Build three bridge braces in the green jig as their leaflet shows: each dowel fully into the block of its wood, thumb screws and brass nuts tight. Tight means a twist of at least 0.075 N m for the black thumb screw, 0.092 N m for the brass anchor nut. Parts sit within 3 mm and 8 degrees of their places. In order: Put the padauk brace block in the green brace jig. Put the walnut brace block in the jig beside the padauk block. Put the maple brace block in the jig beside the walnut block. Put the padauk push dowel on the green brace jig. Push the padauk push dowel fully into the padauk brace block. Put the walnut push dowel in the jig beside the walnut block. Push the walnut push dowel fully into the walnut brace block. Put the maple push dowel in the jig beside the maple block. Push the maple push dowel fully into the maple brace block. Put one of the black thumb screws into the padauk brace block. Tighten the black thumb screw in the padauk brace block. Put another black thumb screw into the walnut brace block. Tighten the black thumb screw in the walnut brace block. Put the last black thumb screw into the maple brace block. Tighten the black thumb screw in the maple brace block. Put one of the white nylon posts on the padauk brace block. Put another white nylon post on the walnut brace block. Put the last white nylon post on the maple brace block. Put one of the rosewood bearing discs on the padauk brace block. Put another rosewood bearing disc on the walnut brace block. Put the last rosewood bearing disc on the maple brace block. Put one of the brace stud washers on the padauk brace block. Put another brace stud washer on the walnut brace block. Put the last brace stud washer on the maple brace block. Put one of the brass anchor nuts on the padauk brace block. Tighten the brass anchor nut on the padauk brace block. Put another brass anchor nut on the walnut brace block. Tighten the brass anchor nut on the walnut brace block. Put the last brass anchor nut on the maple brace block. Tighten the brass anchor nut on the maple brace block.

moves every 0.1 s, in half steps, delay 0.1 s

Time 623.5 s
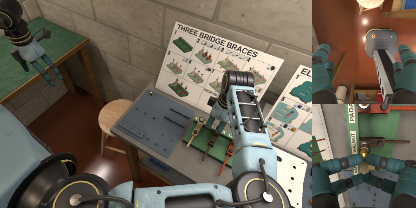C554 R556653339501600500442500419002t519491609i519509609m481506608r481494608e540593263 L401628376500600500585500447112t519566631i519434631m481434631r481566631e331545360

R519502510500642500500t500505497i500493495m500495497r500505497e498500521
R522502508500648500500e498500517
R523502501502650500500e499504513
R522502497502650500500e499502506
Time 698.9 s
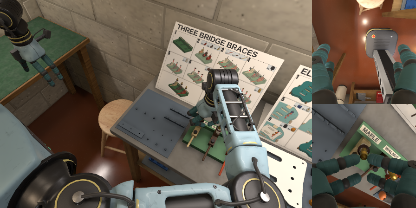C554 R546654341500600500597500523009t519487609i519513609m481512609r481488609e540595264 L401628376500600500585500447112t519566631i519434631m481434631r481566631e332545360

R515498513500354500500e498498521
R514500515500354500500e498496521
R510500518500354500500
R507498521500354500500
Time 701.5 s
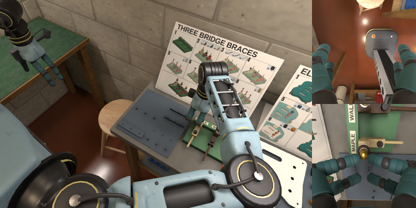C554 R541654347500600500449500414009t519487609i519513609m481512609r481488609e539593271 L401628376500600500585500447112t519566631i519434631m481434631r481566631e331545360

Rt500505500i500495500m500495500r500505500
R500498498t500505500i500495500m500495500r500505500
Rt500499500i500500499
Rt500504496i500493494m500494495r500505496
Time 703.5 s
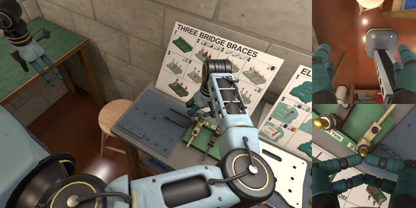C554 R545654350501600500400501494001t519490608i519508608m481505607r481495607e538594274 L401628376500600500585500447112t519566631i519434631m481434631r481566631e332545360

R513518493502580500500
R512518491502580500500
R512518489502578500500
R510518490502578500500
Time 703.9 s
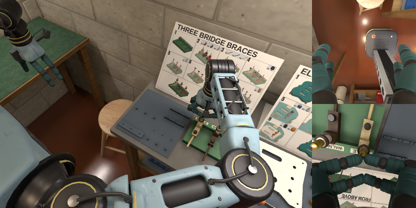C554 R547654350500600499408501538001t519490608i519508608m481505607r481495607e538594274 L401628376500600500585500447112t519566631i519434631m481434631r481566631e332545360

R510518488502580500500
R509518486502580500500
R507518486502580500500
R505518487500574500500e502500489
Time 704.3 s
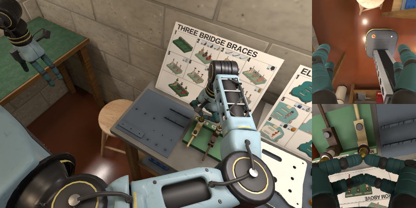C554 R549654348500600499433500574002t519490608i519508608m481505607r481495607e538595273 L401628376500600500585500447112t519566631i519434631m481434631r481566631e332545360

R506518489500566500500
R504518489500550498500
R504518491502536498500
hold
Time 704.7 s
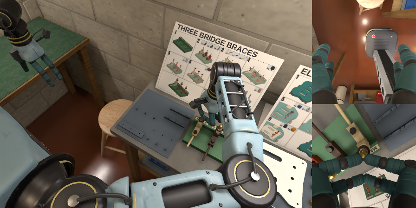C554 R549654347499600500465500594002t519490608i519508608m481505607r481495607e539595272 L401628376500600500585500447112t519566631i519434631m481434631r481566631e332545360

hold
hold
hold
hold
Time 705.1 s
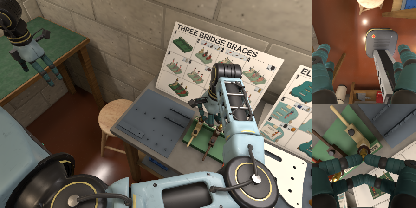C554 R549654346499600500473499596002t519490608i519508608m481505607r481495607e539595271 L401628376500600500585500447112t519566631i519434631m481434631r481566631e332545360

R500510498
R500504498t500510494i500486490m500489491r500510492
R500500498t500503498i500495497m500496497r500504497
R500498498t500499500i500501500m500501500r500499500
Rt500497500i500503500m500503500r500497500
R500498498
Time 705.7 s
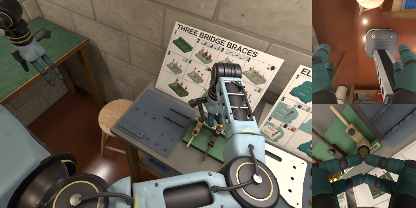C554 R550654347500600500473500596002t519490608i519508608m481506608r481494607e539595271 L401628376500600500585500447112t519566631i519434631m481434631r481566631e332545360

hold
Rt500500501i500502500m500504500r500497500
Ri500501501m500504501r500496501
Rt500500501i500501501
R500494498t500497500i500503500m500505501r500495501
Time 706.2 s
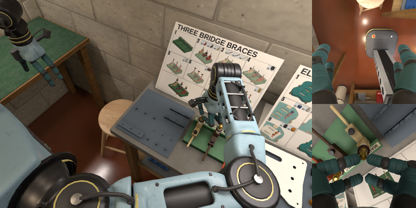C554 R550654346500600500473500596007t519488609i519512608m481510608r481490607e539594271 L401628376500600500585500447112t519566631i519434631m481434631r481566631e331545360

R500484498t500497500i500503500r500496501
R497468486500494500500
R493454467500484500500
R486446435500466500500t500489501i500511501m500511501r500489501
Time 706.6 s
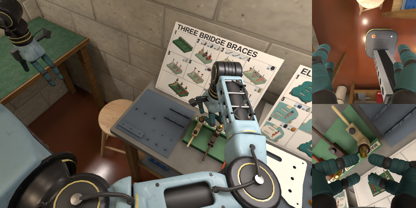C554 R550652346500600500472500596013t519485609i519514609m481514609r481485609e539594270 L401628376500600500585500447112t519566631i519434631m481434631r481566631e331545360

R481446402498446500500t500478510i500524511m500523511r500477511
R477452376498430500500t500491501i500510501m500509501r500491501
R474464360498422500500t500487508i500516510m500515510r500485510
R474476362498424500500t500485514i500519516m500520516r500480516
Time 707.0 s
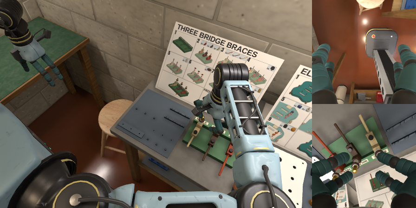C554 R547643333501600500449500586044t519470615i519530615m481529615r481471615e540591256 L401628376500600500585500447112t519566631i519434631m481434631r481566631e331545360

R475490376498430502500t500468516i500533516m500533516r500467516
R480504406497446503500t500473510i500526510m500527510r500474510
R487516441497466503500i500516503m500516503
R494518471t500492500i500509500m500509500r500491500
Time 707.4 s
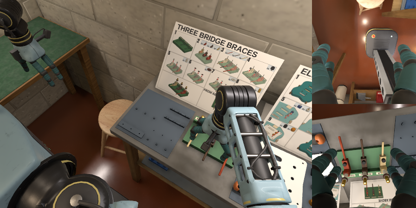C554 R544641313501600501420500560100t519442631i519557631m481557631r481443631e536587236 L401628376500600500585500447112t519566631i519434631m481434631r481566631e332545360

Rt500497500r500495500
R497506497500498500500
R497502497
hold
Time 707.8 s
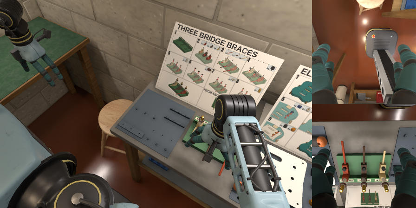C554 R543643309500600500416500554112t518434631i519566631m481566631r481434631e535587233 L401628376500600500585500447112t519566631i519434631m481434631r481566631e332545360

hold
hold
hold
hold
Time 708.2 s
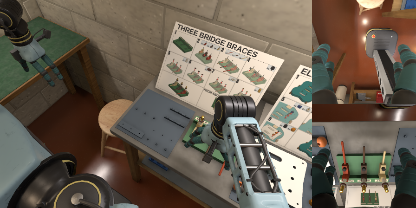C554 R543643309500600500416500554112t518434631i519566631m481566631r481434631e535587233 L401628376500600500585500447112t519566631i519434631m481434631r481566631e332545360

hold
hold
hold
hold
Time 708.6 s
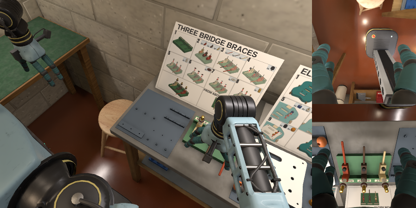C554 R543643309500600500416500554112t518434631i519566631m481566631r481434631e535587233 L401628376500600500585500447112t519566631i519434631m481434631r481566631e332545360

hold
hold
hold
hold
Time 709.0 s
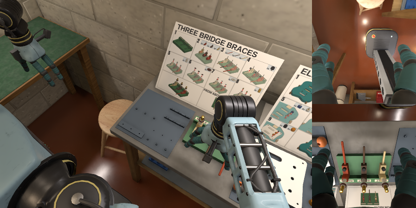C554 R543643309500600500416500554112t518434631i519566631m481566631r481434631e535587233 L401628376500600500585500447112t519566631i519434631m481434631r481566631e332545360

done
